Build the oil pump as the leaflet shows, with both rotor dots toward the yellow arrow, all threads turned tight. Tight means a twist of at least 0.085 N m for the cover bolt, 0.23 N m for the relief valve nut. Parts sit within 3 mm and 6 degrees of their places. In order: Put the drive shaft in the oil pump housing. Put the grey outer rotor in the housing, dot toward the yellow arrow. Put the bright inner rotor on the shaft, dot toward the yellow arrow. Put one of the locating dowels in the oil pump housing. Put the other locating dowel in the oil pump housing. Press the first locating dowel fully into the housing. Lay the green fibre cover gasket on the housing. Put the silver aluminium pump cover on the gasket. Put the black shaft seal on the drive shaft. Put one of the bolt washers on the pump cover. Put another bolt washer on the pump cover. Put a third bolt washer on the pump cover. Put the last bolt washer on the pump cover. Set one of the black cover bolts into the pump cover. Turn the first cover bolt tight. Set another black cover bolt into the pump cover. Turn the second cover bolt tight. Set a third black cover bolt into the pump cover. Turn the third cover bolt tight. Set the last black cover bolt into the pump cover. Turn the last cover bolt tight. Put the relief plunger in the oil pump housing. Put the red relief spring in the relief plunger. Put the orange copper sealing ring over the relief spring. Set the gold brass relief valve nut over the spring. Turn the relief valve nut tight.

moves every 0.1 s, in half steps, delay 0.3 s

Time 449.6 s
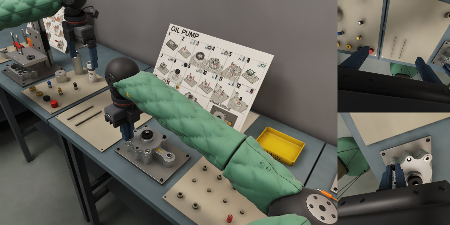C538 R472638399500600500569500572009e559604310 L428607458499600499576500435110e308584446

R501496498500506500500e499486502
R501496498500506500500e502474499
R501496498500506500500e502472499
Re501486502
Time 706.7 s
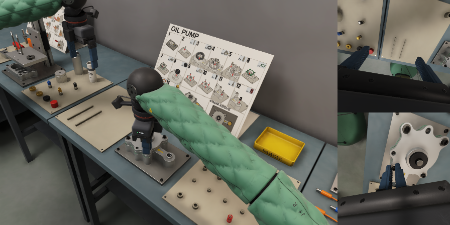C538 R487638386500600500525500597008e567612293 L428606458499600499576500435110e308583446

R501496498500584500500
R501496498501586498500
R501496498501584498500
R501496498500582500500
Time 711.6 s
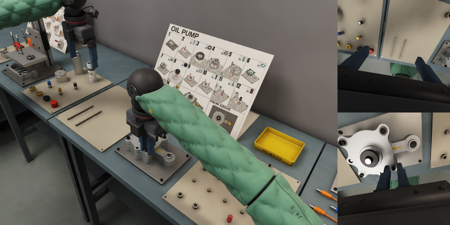C538 R488638385501600499583499445016e566614293 L428606458499600499576500435110e308583446

R501498498500436500500
R501498498500436500500
R501498498500436500500
R501496496500436500500
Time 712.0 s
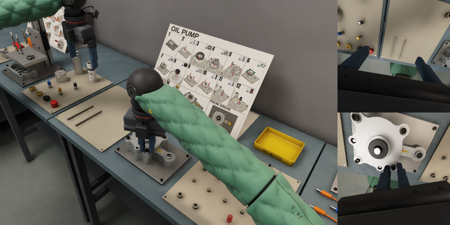C538 R488638385501600500599499489016e566614293 L428606458499600499576500435110e308583446

R499496498500436500500
R499498498500434500500
R501498498500436500500
R501498498499436502500
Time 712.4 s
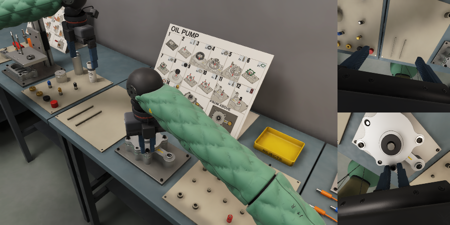C538 R488638386501600500594499534016e567613293 L428606458499600499576500435110e308583446

R501496498499436502500
R499498498502436501500
R499496498502436501500
R499498496500434500500
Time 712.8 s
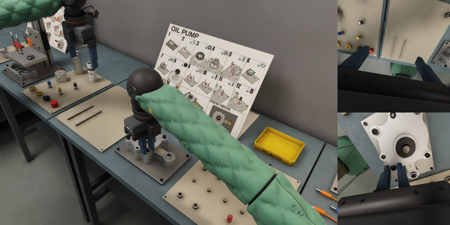C538 R487638386500600500568500573016e567613293 L428606458499600499576500435110e308583446

R501496498500434500500
R501498498500450500500
R501498498500474500500
R501498496
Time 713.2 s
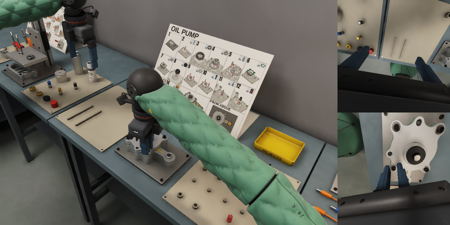C538 R487638386500600500528500596016e567612293 L428606458499600499576500435110e308583446

hold
hold
hold
hold
hold
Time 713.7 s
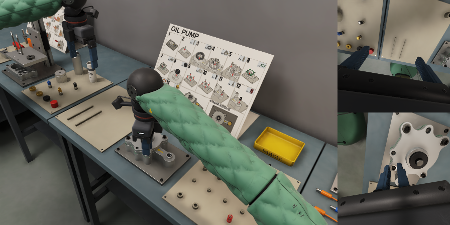C538 R487638386500600500517500598016e567612292 L428606458499600499576500435110e308583446

R501496498500500500495
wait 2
R499498498502500501497
hold
R499498498500500500497
hold
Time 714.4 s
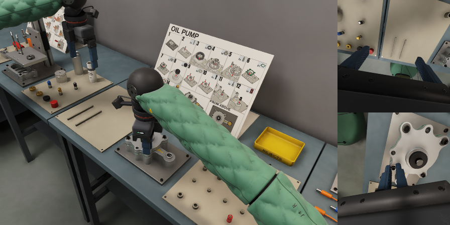C538 R487638386500600500517500598009e567612292 L428606458499600499576500435110e308583446

hold
R501498498
hold
hold
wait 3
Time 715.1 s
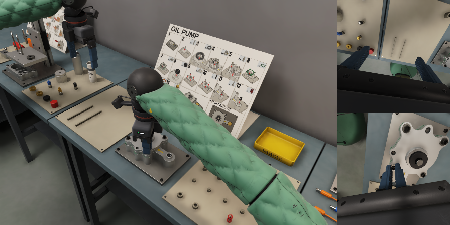C538 R487638386500600500517500598008e567612292 L428606458499600499576500435110e308583446

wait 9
R501498496500518500500
R499498496500550500500
R499498496500574500500
R499498496500582500500
R499496498500584500500
R499496498500582500500
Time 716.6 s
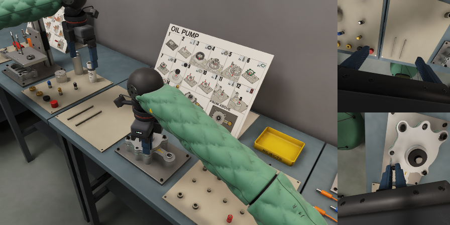C538 R487638386500600500538500592008e567613292 L428607458499600499576500435110e308583446

R499496498500582500500
R501496498500584500500
R501496498501582498500
R501496498501582498500
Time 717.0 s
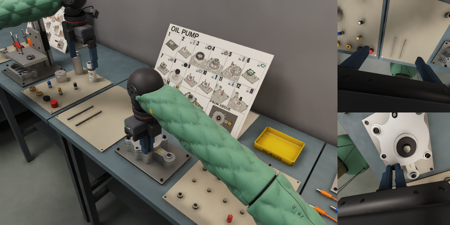C538 R488638386500600500584500554008e567614293 L428606458499600499576500435110e308583446

R499496498500584500500
R499496498500584500500
R499496498500584500500
R501496498500582500500
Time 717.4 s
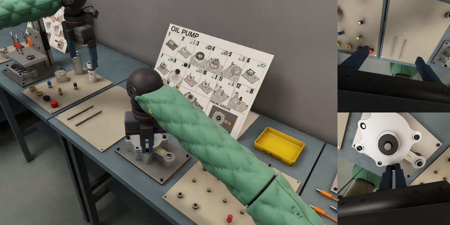C538 R488638385501600500600499498008e566614293 L428606458499600499576500435110e308583446

R501496498500582500500
R501496498500584500500
R501496498500584500500
R501496498500584500500
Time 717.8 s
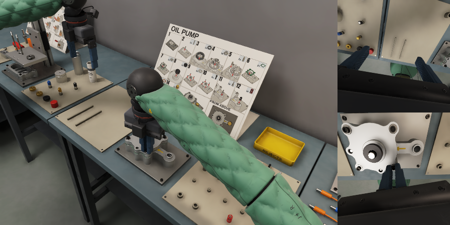C538 R488638385500600499581499442008e566615293 L428606458499600499576500435110e308583446

R501496498501584498500
R501496498501584498500
R501496498500584500500
R501496498500566500500
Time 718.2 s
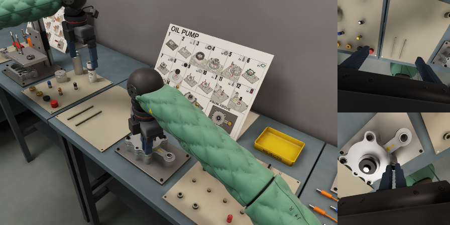C538 R488638384500600499534499406008e566616293 L428606458499600499576500435110e308583446

R501496498500532500500
hold
hold
R501498498500500500508
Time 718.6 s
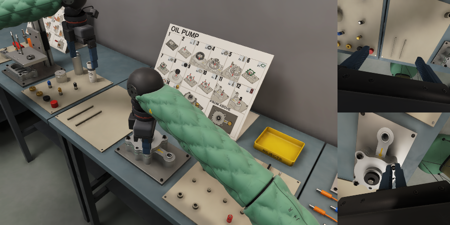C538 R487638384500600499484499401008e566617293 L428606458499600499576500435110e308583446

hold
hold
hold
hold
hold
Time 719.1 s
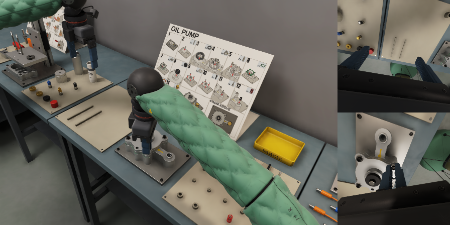C538 R487638384500600499483499402016e566617293 L428606458499600499576500435110e308583446

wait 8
R499496496500486500500
R499496496500462500500
R501498498500442500500
R501498498502436501500
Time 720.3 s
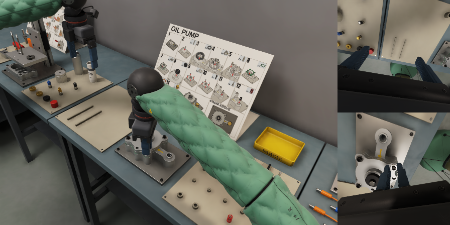C538 R487638384500600499483499401016e566617293 L428606458499600499576500435110e308583446

R501498498502436501500
R501496496500436500500
R501496496500436500500
R501496498500434500500
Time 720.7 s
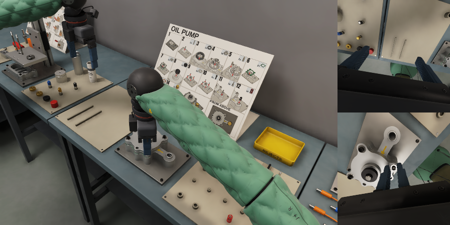C538 R488638384500600499524499403016e566616293 L428606458499600499576500435110e308583446

R501498498500436500500
R499498498500436500500
R499498498500434500500
R501496498500436500500
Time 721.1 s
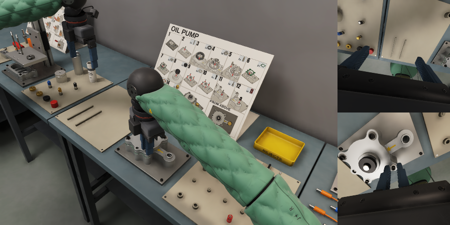C538 R488638385501600499564499424016e566615293 L428606458499600499576500435110e308583446

R501496498502436501500
R501498496502436501500
R501498496500434500500
R501498498500434500500
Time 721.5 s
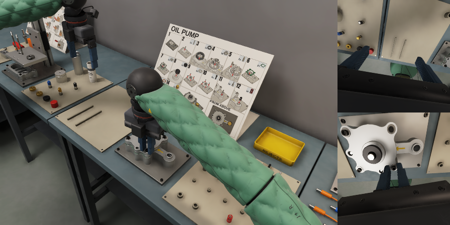C538 R488638385501600499592499460016e566615293 L428606458499600499576500435110e308583446

R499496498500434500500
R499496498500436500500
R501496498500436500500
R501498498500436500500
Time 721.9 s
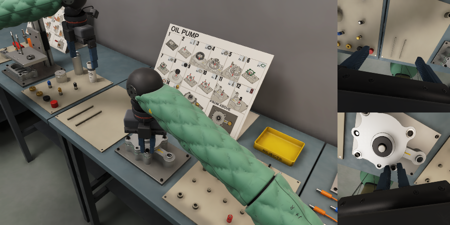C538 R488638385501600500600499507016e566614293 L428606458499600499576500435110e308583446

R501498498500436500500
R501498498500436500500
R501498498500436500500
R499496498501436502500
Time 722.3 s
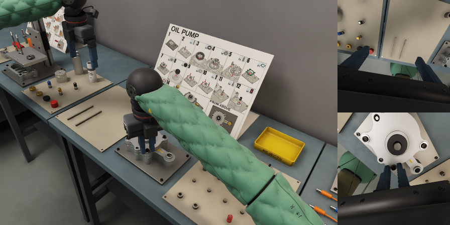C538 R488638386501600500587499550016e566614293 L428606458499600499576500435110e308583446

R499496498501436502500
R501498496500436500500
R501498496500434500500
R501496498500448500500
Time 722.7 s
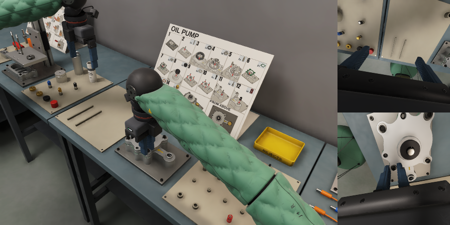C538 R487638386500600501555499584016e567613293 L428606458499600499576500435110e308583446

R499496498500476500500
R499498498500494500500
hold
hold
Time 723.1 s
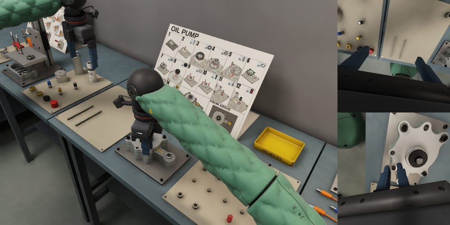C538 R487638386500600501518500598016e567613293 L428606458499600499576500435110e308583446

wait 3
R501496498500500500495
hold
hold
R499498498
R499498498500500500497
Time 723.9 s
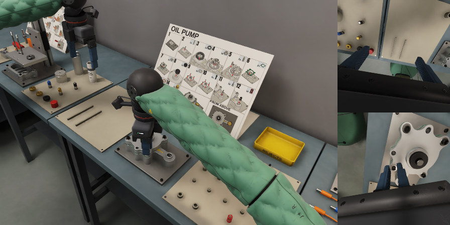C538 R487638386500600500517500598016e567613293 L428606458499600499576500435110e308583446

hold
R501498498502500501497
hold
hold
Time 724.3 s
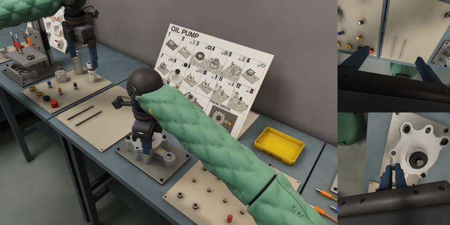C538 R487638386500600500517500598009e567613293 L428606458499600499576500435110e308583446

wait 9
R499498498
hold
hold
hold
hold
R499498498500518500500
R501496498500550500500
R501496498500572500500
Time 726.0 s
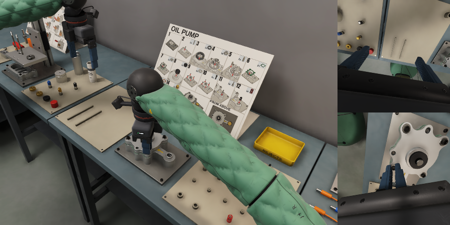C538 R487638386500600501517499598008e567613292 L428606458499600499576500435110e308583446

R501496498500582500500
R501496498500584500500
R501496498500584500500
R501496496500584500500
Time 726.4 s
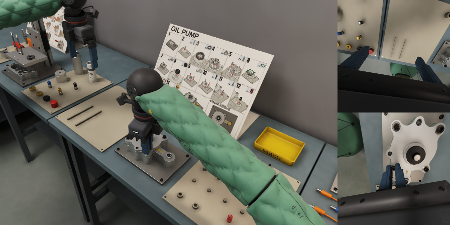C538 R487638386500600501552499586008e567614293 L428606458499600499576500435110e308583446

R501496496500584500500
R499496496500584500500
R501496498501582498500
R501496498501582498500
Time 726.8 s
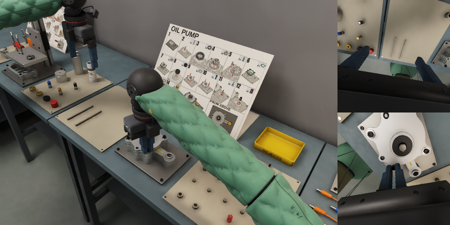C538 R488638386500600500591500541008e566614293 L428606458499600499576500435110e308583446

R501496498500584500500
R501496498500572500500
R501498498500476500505
hold
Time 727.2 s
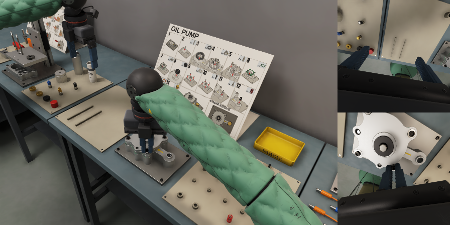C538 R488638385501600500599499483009e566615293 L428606458499600499576500435110e308583446

hold
hold
hold
R501498498500500500515
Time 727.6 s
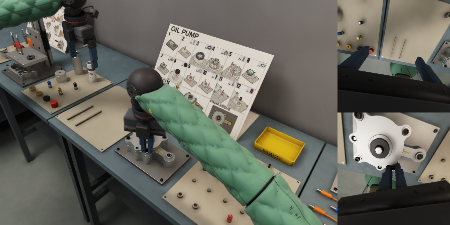C538 R488638385501600500599499486009e566615293 L428606458499600499576500435110e308583446

R501498498500500500507
R499496498500500500495
hold
R499496498500500500497
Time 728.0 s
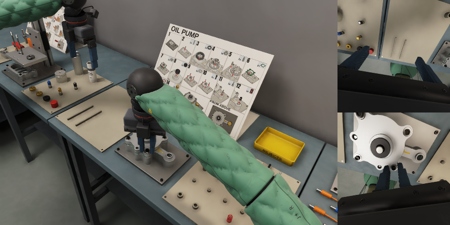C538 R488638385501600499599499486024e566615293 L428606458499600499576500435110e308583446

R501498496
hold
hold
hold
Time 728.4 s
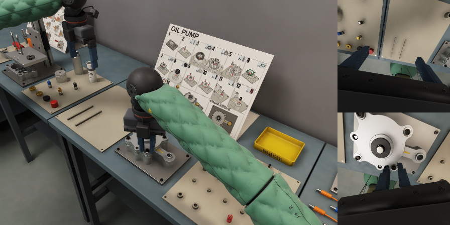C538 R488638385501600499599499486018e566615293 L428606458499600499576500435110e308583446

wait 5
R501498498502490501500
R501498498502466501500
R499496498500446500500
R499496498500436500500
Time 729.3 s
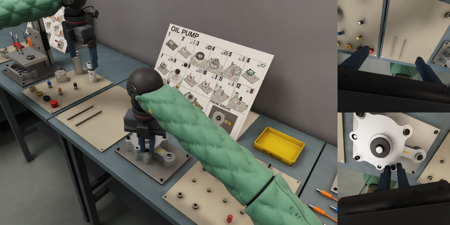C538 R488638385501600499599499486016e566615293 L428606458499600499576500435110e308583446

R501498498500436500500
R501498498500436500500
R501496498500436500500
R501496498500434500500
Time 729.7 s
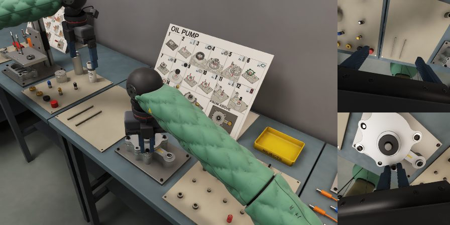C538 R488638386501600500597499524016e566615293 L428606458499600499576500435110e308583446

R501498496500434500500
R501498496502446501500
R499498498502470501500
R499496498500490500500
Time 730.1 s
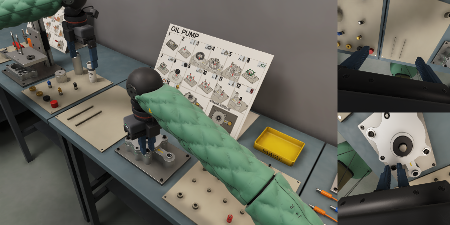C538 R488638386501600500576500565016e566614293 L428606458499600499576500435110e308583446

hold
hold
R501498498
hold
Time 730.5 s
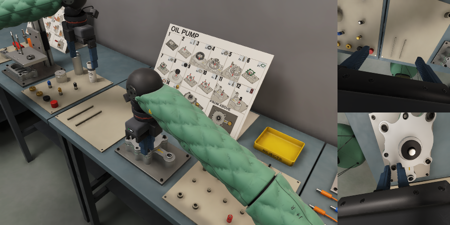C538 R487638386501600500562499579016e566614293 L428606458499600499576500435110e308583446

hold
R501498498500500500495
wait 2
R499496498500500500497
hold
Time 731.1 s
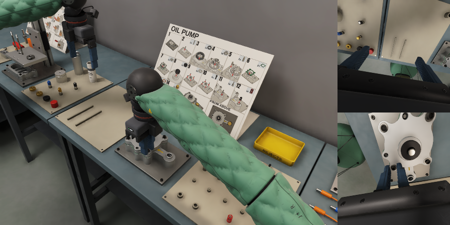C538 R487638386501600500562500579011e566614293 L428606458499600499576500435110e308583446

hold
hold
R501496498502500501497
hold
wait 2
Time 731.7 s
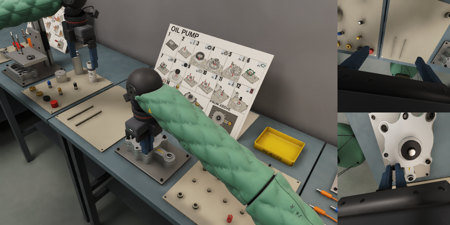C538 R487638386501600500562500579009e566614293 L428606458499600499576500435110e308583446

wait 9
R499496498500504500500
R499496496500512500500
R499496496500518500500
R499496496500520500500
R501496498500516500500
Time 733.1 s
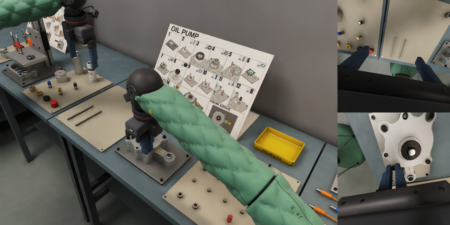C538 R487638386500600500563500578009e566614293 L428606458499600499576500435110e308583446

R501496498500512500500
R501496498500508500500
R501496498500508500500
R501496498500508500500
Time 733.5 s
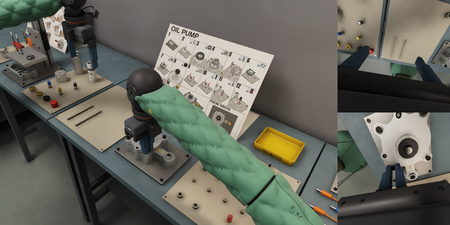C538 R487638386500600500572500570009e566614293 L428606458499600499576500435110e308583446

R501496498500508500500
R501496498502508501500
R499496498502508501500
R501498498500498500500
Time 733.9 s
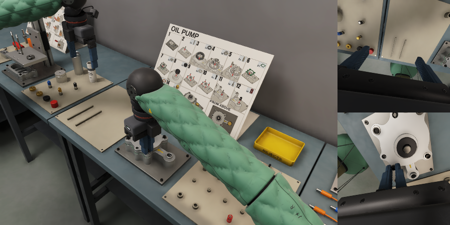C538 R487638386500600500575500566009e566614293 L428606458499600499576500435110e308583446

hold
hold
hold
hold
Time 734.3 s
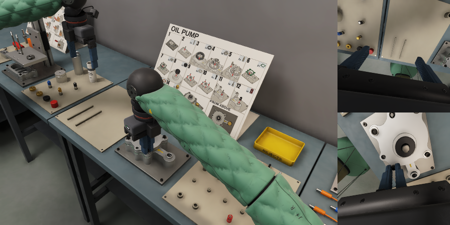C538 R487638386500600500576500565009e566614293 L428606458499600499576500435110e308583446

R501498498500500500507
hold
hold
hold
hold
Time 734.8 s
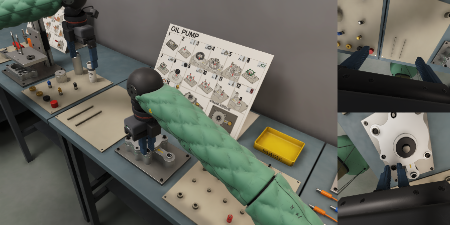C538 R488638386500600500576500565016e566614293 L428607458499600499576500435110e308583446

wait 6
R499496496500492500500
R499496496500470500500
R501498498500452500500
R501498498500444500500
R499498498502444501500
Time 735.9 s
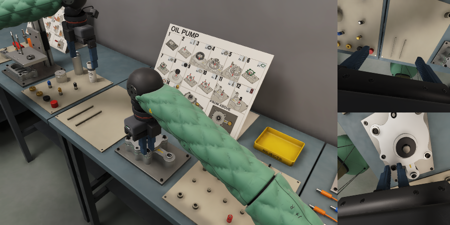C538 R487638386500600500573500568016e566614293 L428606458499600499576500435110e308583446

R499496498502444501500
R499496498500444500500
R501498498500444500500
R501498498500444500500
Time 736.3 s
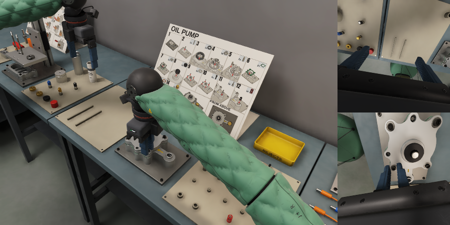C538 R487638386500600500541500591016e567614293 L428606458499600499576500435110e308583446

R501498496500444500500
R499496498500444500500
R499496498500444500500
R501496498500450500500
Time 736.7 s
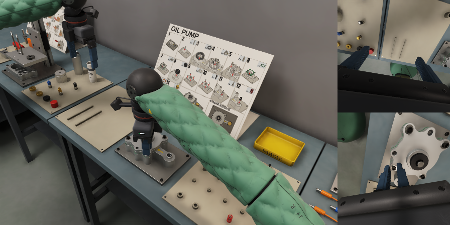C538 R487638386500600500502500600016e567613293 L428606458499600499576500435110e308583446

R501498498500474500500
hold
hold
hold
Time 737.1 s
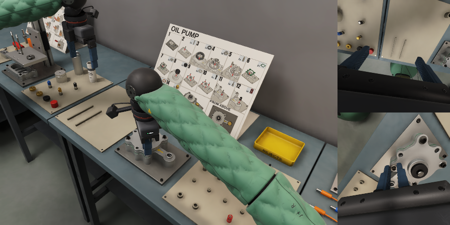C538 R486638386500600500466500594016e567613293 L428606458499600499576500435110e308583446

hold
hold
hold
R501498498500500500484
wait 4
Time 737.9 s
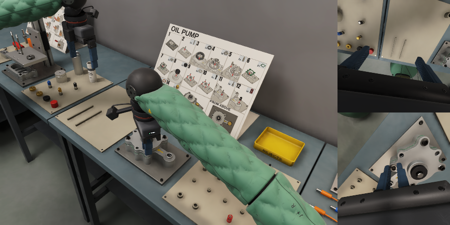C538 R486638386500600500465500594016e567613293 L428606458499600499576500435110e308583446

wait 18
R499496498
hold
hold
R499496498502502501500
R499496498502512501500
R501496498500520500500
R501496498499522502500
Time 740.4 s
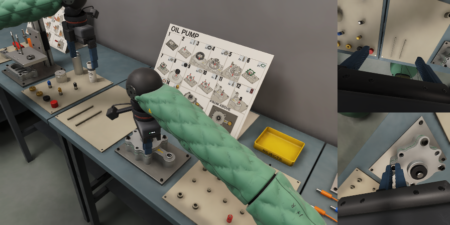C538 R486638386500600500466500594008e567613293 L428606458499600499576500435110e308583446

R501496498499516502500
R501496498500510500500
R501496498501508498500
R501496498502508501500
